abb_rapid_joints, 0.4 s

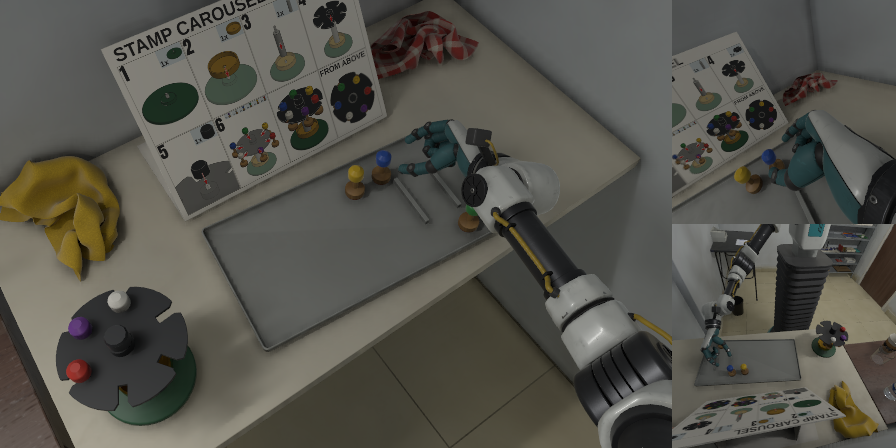R joints 13 44 64 67 -24 38, 550 -562 91, 65 48 -59, 59 -80 0, 29, tips 15 16 125, 15 77 126, 6 44 74, -10 40 66, -22 39 59. Torso joints 429. Base. Camera 166 -60 885, 39 -35 -85, -65 -76 2
MoveAbsJ [13.4,43.5,64.0,66.6,-24.2,38.5], vmax, fine, tool0;
g_MoveTo 29.1;
Set_thumb [14.9,16.5,124.5];
Set_index [15.0,77.5,125.8];
Set_middle [6.2,43.7,73.9];
Set_ring [-10.0,40.1,66.0];
Set_little [-21.6,39.2,59.5];
Set_torso [428.8];
Set_base [0.0,0.0,0.0];

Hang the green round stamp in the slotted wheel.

MoveAbsJ [16.6,41.6,60.3,67.5,-24.6,34.5], vmax, fine, tool0;
g_MoveTo 29.3;
Set_thumb [15.1,16.4,124.5];
Set_index [14.8,78.2,125.6];
Set_middle [6.2,43.8,73.5];
Set_ring [-10.0,40.1,66.2];
Set_little [-21.4,39.0,59.3];
